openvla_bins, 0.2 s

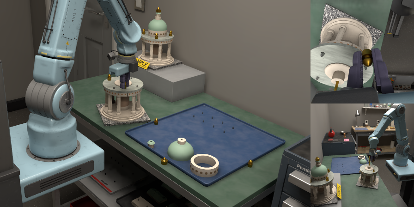R -111 -75 1477, -6 91 42, -56 32 -77, 14. Camera 729, 5 -91 -42

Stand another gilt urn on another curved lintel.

104 112 148 128 128 128 0
